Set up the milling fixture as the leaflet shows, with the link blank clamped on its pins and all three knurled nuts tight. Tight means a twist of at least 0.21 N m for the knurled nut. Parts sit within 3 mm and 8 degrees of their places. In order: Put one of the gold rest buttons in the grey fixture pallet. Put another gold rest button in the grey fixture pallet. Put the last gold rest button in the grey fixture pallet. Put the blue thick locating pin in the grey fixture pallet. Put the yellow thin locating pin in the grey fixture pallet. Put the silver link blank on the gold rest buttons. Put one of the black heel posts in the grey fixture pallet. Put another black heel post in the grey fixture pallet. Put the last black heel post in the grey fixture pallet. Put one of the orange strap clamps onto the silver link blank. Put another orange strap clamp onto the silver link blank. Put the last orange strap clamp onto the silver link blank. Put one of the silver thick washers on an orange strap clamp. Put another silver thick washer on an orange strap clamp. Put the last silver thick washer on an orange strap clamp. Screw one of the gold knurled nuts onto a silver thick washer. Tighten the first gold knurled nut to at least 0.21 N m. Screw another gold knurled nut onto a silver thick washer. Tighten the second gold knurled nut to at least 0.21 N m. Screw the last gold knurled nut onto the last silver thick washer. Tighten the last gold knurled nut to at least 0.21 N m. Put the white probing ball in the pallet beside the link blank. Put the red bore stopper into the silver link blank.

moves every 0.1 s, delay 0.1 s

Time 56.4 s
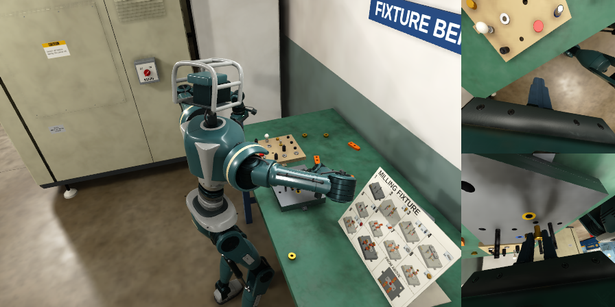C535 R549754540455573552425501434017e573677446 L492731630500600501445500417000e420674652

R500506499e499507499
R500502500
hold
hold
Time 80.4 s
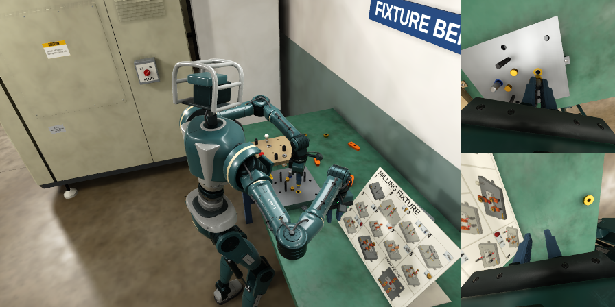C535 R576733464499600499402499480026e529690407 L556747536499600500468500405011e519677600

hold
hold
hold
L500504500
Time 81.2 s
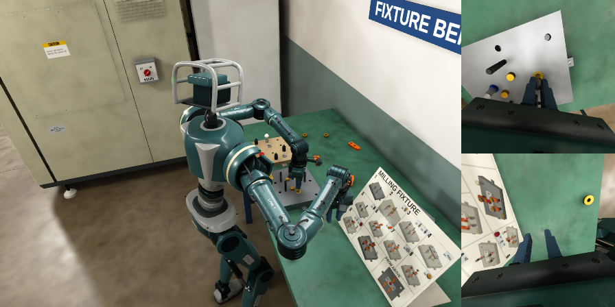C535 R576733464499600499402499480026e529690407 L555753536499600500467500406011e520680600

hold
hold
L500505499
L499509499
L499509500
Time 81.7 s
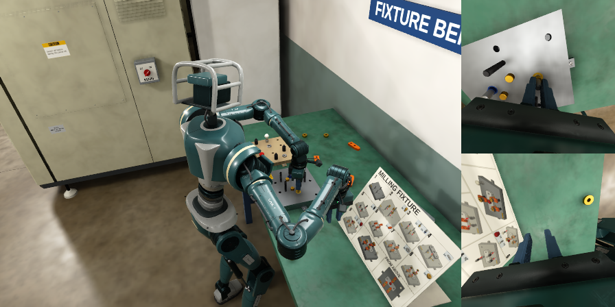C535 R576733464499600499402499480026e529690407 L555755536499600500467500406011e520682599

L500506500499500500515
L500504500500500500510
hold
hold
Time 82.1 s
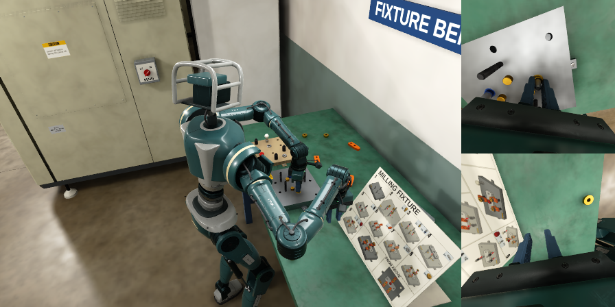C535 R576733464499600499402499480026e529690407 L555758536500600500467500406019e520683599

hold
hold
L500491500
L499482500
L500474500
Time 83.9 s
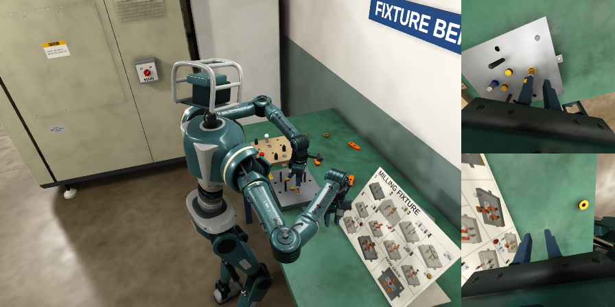C535 R572733457499600499401499485026e522689403 L555744530500600500463500407021e522676596

R500500500 B489495442
B488495435
B487495429
B486494425
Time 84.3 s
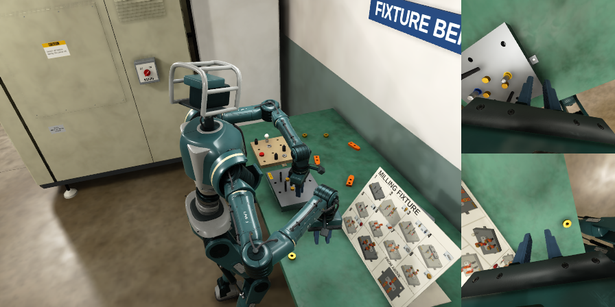C535 R557733437499600499400499501026e499689391 L552744511500600501448500415021e531676582

B485494420
B485494418
B485494417
B485493416
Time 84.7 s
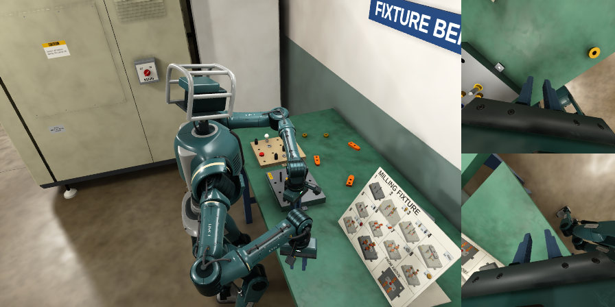C535 R531734412499600500403499524026e464689381 L543744486500600501430500429021e538676560

B485493418
B485494420
B486494424
B487495431
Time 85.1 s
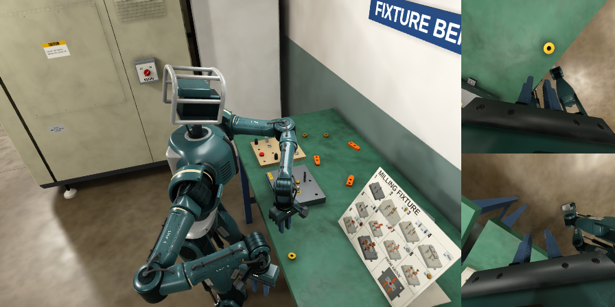C535 R499734394499600500411499546026e426689380 L528744463500600501415500447021e541676536

B488495436
B490496444
B492496453
R501500500500500500500 B493497462
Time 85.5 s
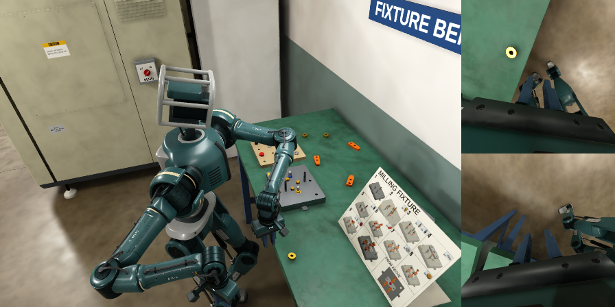C535 R470733386499600500422499562026e397689385 L512744448500600501407500464021e538676517

B495497472
B497498482
hold
B501501494
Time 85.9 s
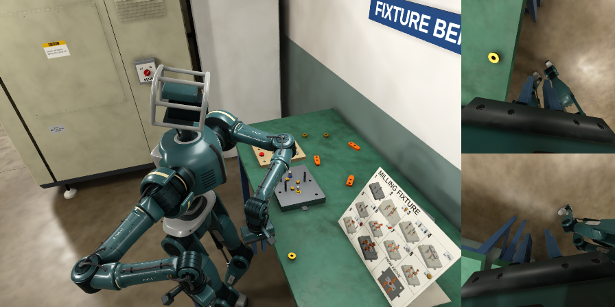C535 R457733383499600500427499569026e383689389 L504744442500600501404500473021e536676508

B502502487
B504503475
B505504465
B507506455
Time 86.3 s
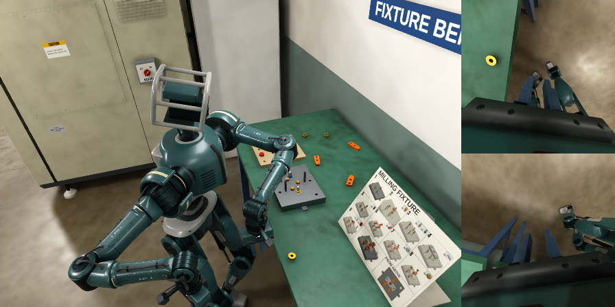C535 R453733383499600500430499572026e380689392 L503744440500600501403500476021e537676505

B508507447
B509508439
B510509432
B511509426
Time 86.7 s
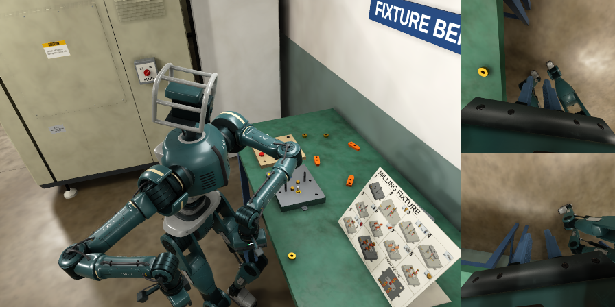C535 R439733383499600500441499581026e367689403 L496744432500600501400500491021e540676492

B512510422
B513510418
B513511416
B513510416
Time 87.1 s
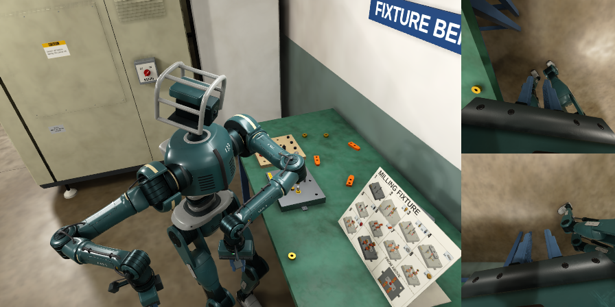C535 R417733388499600501461499592026e352689423 L483744423500600501401500513021e539676471

B513510417
B513510419
B512510423
B511509427
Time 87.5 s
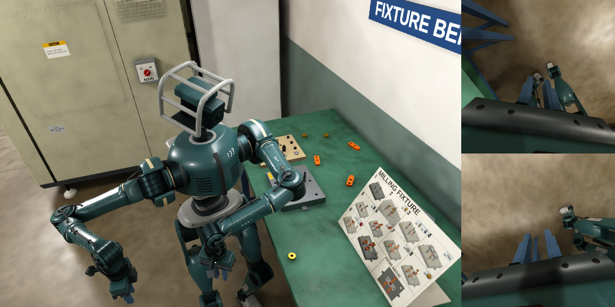C535 R395733399500600501484499599026e341689448 L468744417501600501407500537021e534676450

B510508434
B509508440
B508507448
B507506458
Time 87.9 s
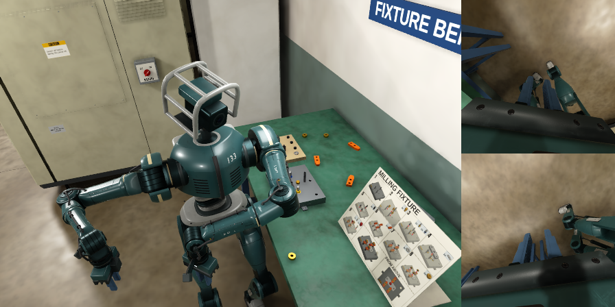C535 R380734411500600501504499600026e336689471 L455744414501600500416500554021e526676434

B505504468
B503503477
B502501488
R500500501
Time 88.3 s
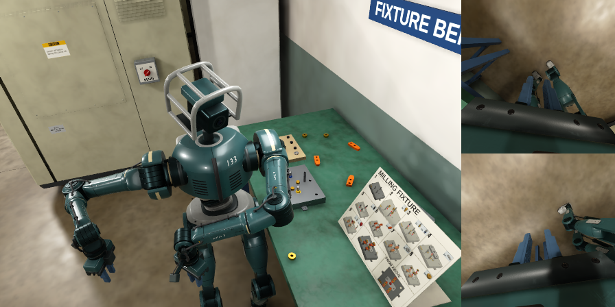C535 R373734418500600501514499599026e335689482 L448744414501600500422500562021e521676426

hold
hold
hold
L512496504500495500540
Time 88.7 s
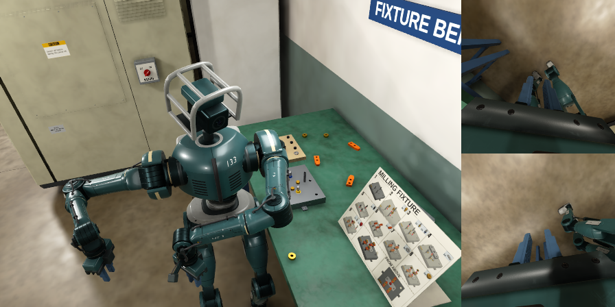C535 R373734419500600501515499599026e335689483 L448744414501600500422500563021e520676426

L526491509500490500540
L539486514501484499540
L546484517502479499540
L551483519503476499500e550485510
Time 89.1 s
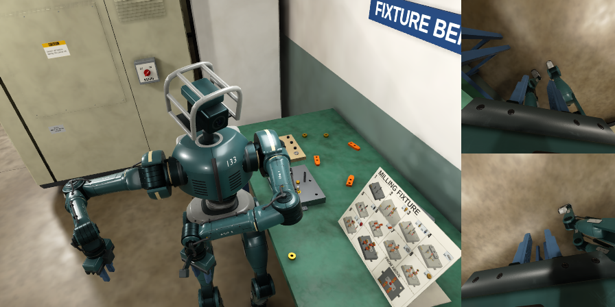C535 R373734419500600501515499599026e335689483 L457741417501600501415500552043e530673426

L552483520504476499500e551485514
L553482521504475499500e553486519
L552482522504476499500e553487524
L552482522504475499500
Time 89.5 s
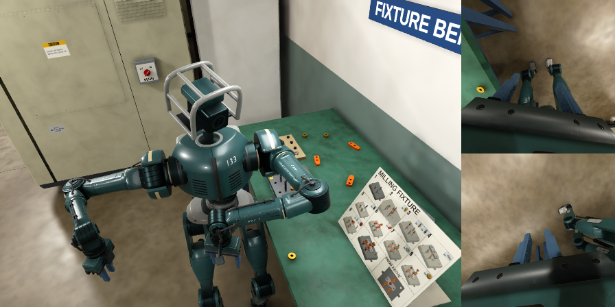C535 R373733419500600501515499599026e335689483 L478733424501600505402500520074e552667431

L551482521503475499500
L551481520503476500500
L552481520504476500500
L553481521504475501500
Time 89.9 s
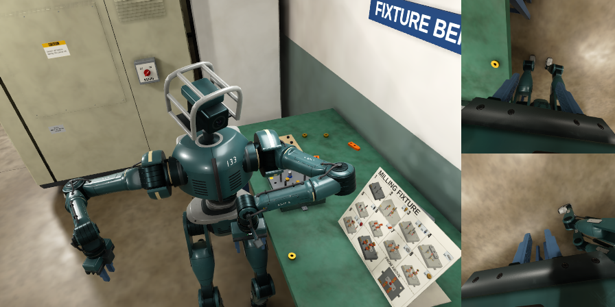C535 R373734419500600501515499599026e335689483 L500726433498600508401500485074e574664445

L552481521504475501500
L552481521503475501500
L552482521503476501500
L552483521503476501500
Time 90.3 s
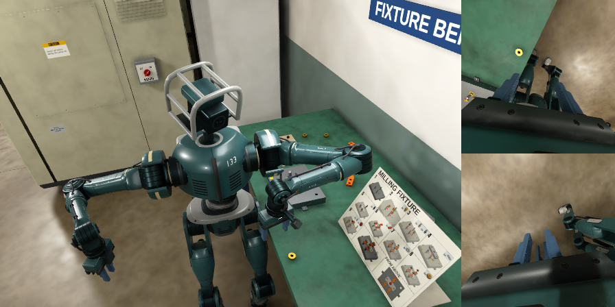C535 R373734419500600501515499599026e335689483 L521718441493599511412499452074e593664468

L552484519503476501500
L551485519503475502500
L552485520503475502500
L552484520502476502500
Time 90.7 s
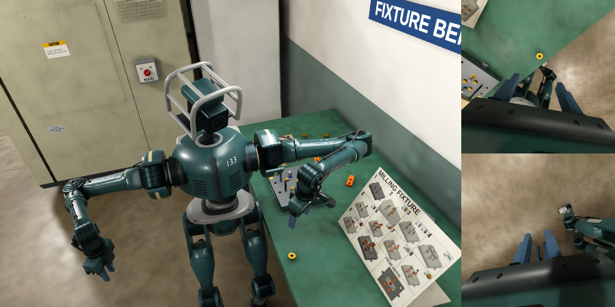C535 R373734419500600501515499599026e335689483 L543711449486598511434499424074e602670496

L552482520502476502500
L551483521502476502500
L550484521502476502500e491518537
L547486520501478502500
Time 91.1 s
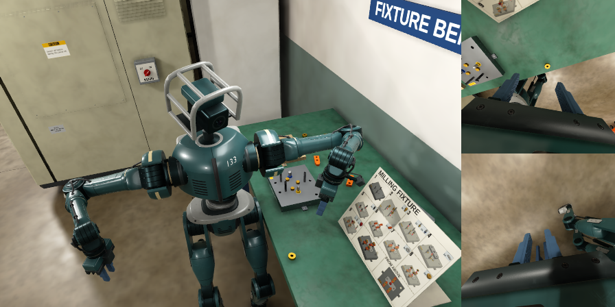C535 R373734419500600501515499599026e335689483 L564704457479598507464499407074e601677519

L543487517501480502500e493506525
L542488517501481502500e491493526
Re499495501 L546487519501479502500e489486527
Re499496501 L550486521500477502500e488484526
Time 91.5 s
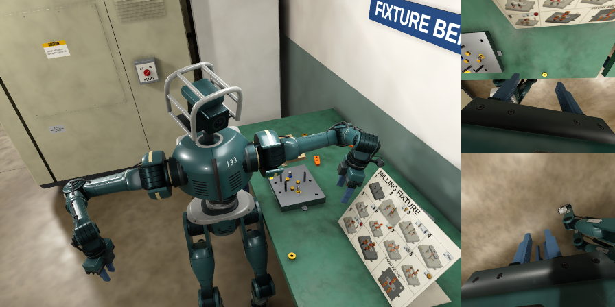C535 R373733419500600501515499599026e335689483 L583699464474597502493500400074e597680530

L552487522500476503500e489486521
Re501505500 L553488522499475503500e490484516
L552492522499476502500e491481514
L553495522499475502500e492477510
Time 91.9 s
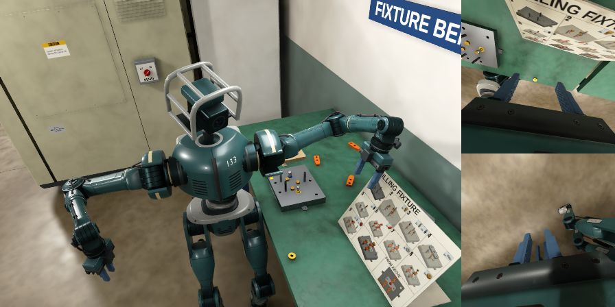C535 R373733419500600501515499599026e335689483 L604694473471595492527500404074e593674540

L554499523499475502500e494481506
L555504523499476502500
L554510521498476501500
L552517520498476501500
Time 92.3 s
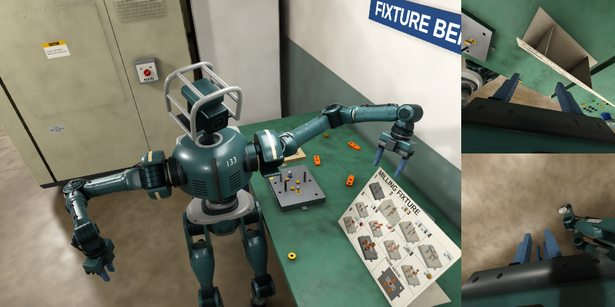C535 R373734419500600501515499599026e335690483 L626693482472594481559501419074e591667542

L550524518498476501500
L547532516498475501500
L543541514498475501500
L537547512498476501500
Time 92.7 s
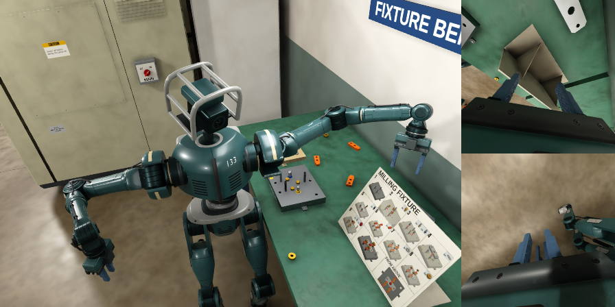C535 R373734419500600501515499599026e335690483 L647702490479593469583500445074e593668539

L531551510497476500500
L526553509497475500500
L522554507498475500500
L521556506499475500500
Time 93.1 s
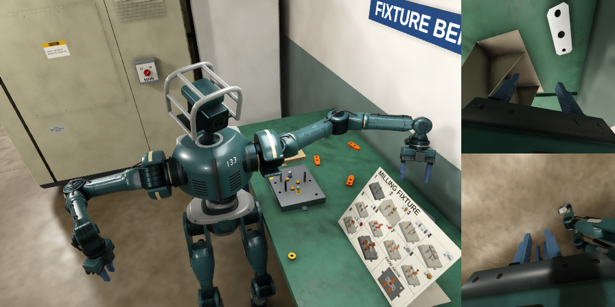C535 R373733419500600501515499599026e335690483 L660722494490591460597500476074e594672538

L521557506500476499500
L520557506500476499500
L519553505500477500500
L516546504500480500500
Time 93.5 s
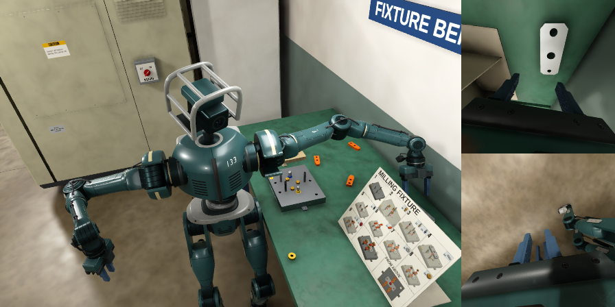C535 R373734419500600501515499599026e335690483 L668745497504591458599500511074e595677536

L512535503500488499500
L507523503501494499500e504511489
L504511501e501507494
hold
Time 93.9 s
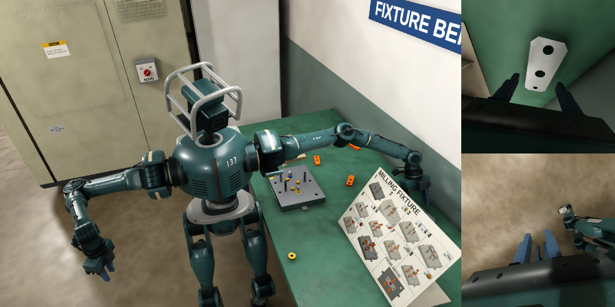C535 R373733419500600501515499599026e335690483 L674760498513591459595500531074e597683530

hold
hold
L500507500
L500513500e500514497
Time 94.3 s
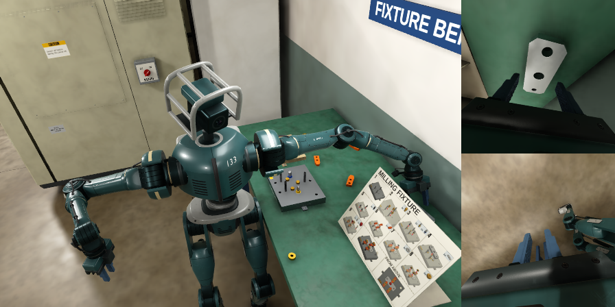C535 R373734419500600501515499599026e335690483 L674761498513591460595500531074e597683530

L502510500499501499500e497524502
L502508500e493532504
L500510500500500500500e494531500
L499508499501499501500e496520497
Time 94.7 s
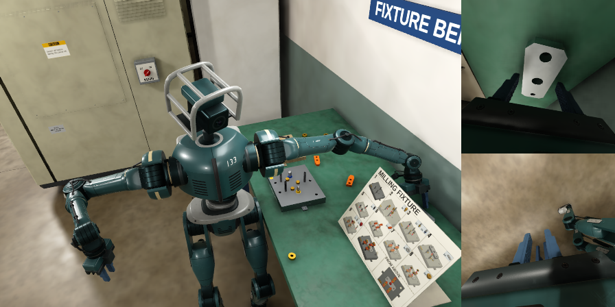C535 R373734419500600501515499599026e336690483 L674765498513590459595500530074e596692530

hold
L500500500
L500500500500500500460
L500500500500500500460
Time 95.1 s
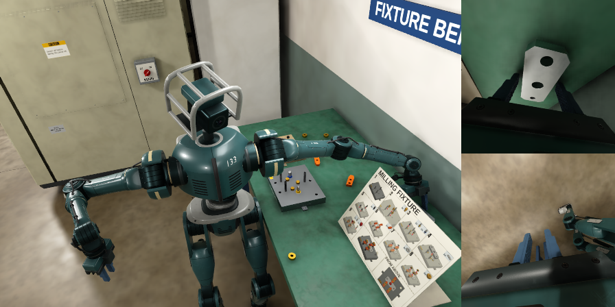C535 R373734419500600501515499599026e336690483 L674767498513591460595500531074e595697529

L500500500500500500460
L500500500500500500460
L500500500500500500490
L500500500500500500490
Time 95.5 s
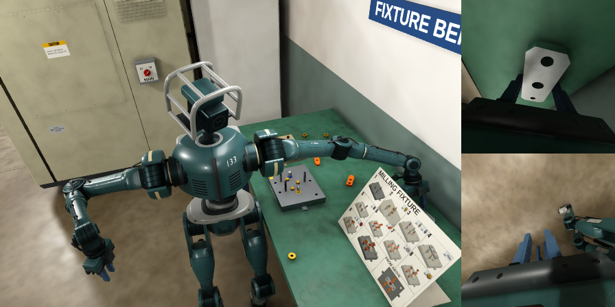C535 R373734419500600501515499599026e336690483 L674767498513591460595500531058e595697529

L500500500500500500490
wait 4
L500487499500502500500
L499472499501504500500
L499455498502507500500
L497447500503510501500
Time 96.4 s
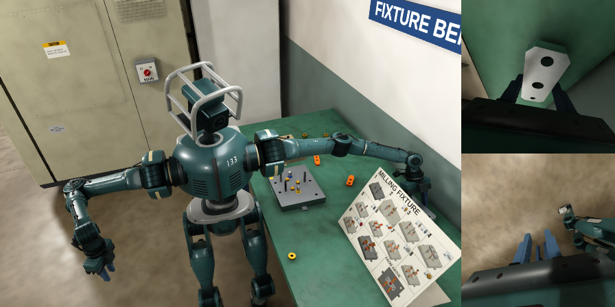C535 R373733419500600501515499599026e336690483 L674760498511591461596500527058e595694531

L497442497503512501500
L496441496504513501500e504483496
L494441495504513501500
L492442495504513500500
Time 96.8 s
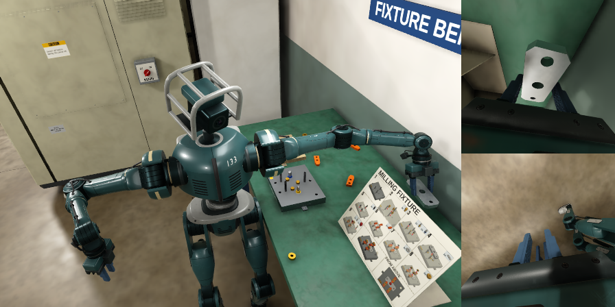C535 R373734419500600501515499599026e336690483 L672737497504593465599500511058e596686532

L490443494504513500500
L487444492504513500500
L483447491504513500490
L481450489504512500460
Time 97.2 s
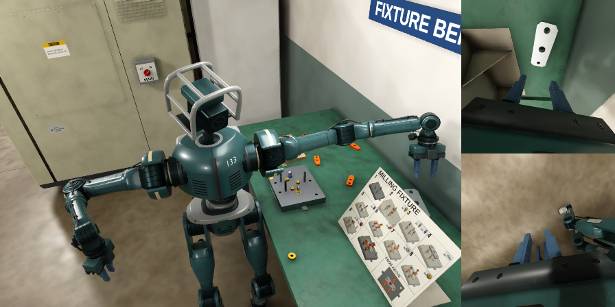C535 R373734419500600501515499599026e335690483 L668713494498595470600500492047e598680529

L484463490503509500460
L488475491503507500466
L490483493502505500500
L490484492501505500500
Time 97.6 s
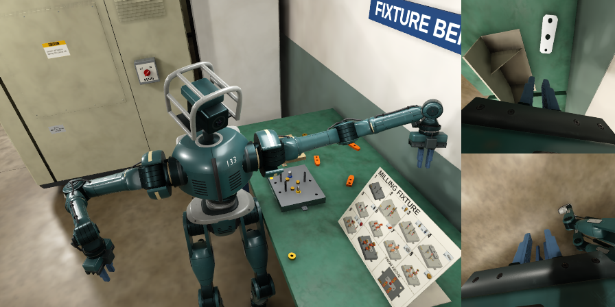C535 R373734419500600501515499599026e335690483 L662699491495597474598500480012e599677525

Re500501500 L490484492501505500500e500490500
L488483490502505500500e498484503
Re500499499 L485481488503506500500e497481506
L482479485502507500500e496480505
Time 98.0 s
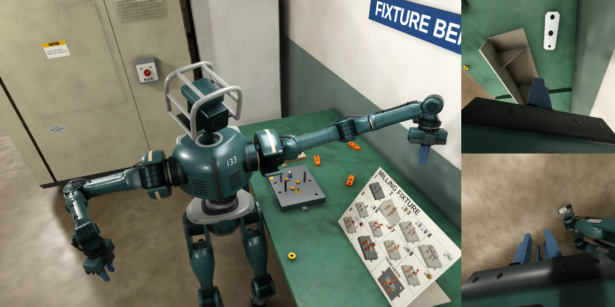C535 R373733419500600501515499599026e336690483 L657692487494597477596500473000e599674525

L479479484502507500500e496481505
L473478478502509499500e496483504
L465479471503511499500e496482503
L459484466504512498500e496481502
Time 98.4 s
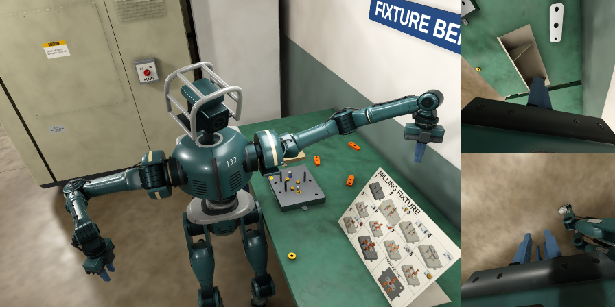C535 R373734419500600501515499599026e335690483 L647683479493598481592500461000e598666527

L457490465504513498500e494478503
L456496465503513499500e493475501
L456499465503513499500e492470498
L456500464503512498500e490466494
